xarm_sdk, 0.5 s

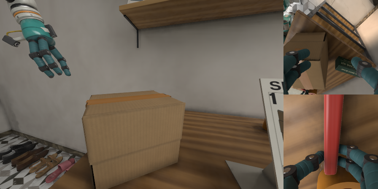R 378 -674 36, 9 -2 -100, 73 68 6, 15, tips 0 -17 145, 12 16 146, -12 14 146. L 586 177 278, -2 -34 -94, 100 7 -4, 71, tips 0 45 146, 12 -44 147, -12 -43 147. Base. Head -12 14. Camera 199 -19 283, 95 -20 -24, -21 -98 0
right.set_servo_cartesian([377.7, -674.2, 36.1, 176.7, 4.3, 132.6])
right.set_gripper_position(101)
right.move_thumb(0.0, -17.2, 144.8)
right.move_index(11.5, 15.8, 146.1)
right.move_middle(-11.5, 14.1, 145.6)
left.set_servo_cartesian([586.0, 177.4, 277.7, -177.3, 20.0, 95.0])
left.set_gripper_position(480)
left.move_thumb(0.0, 45.0, 145.8)
left.move_index(11.5, -43.7, 146.6)
left.move_middle(-11.5, -42.9, 146.7)
base.move(0.0, 0.0, 0.0)
head.move(-12.0, 14.1)

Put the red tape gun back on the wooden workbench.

right.set_servo_cartesian([377.7, -674.1, 36.1, 177.1, 4.2, 132.6])
right.set_gripper_position(131)
right.move_thumb(0.0, -20.1, 145.3)
right.move_index(11.5, 18.3, 146.4)
right.move_middle(-11.5, 16.8, 145.8)
left.set_gripper_position(481)
left.move_thumb(0.0, 44.8, 145.8)
left.move_index(11.5, -43.8, 146.5)
base.move(0.1, -0.1, 0.0)
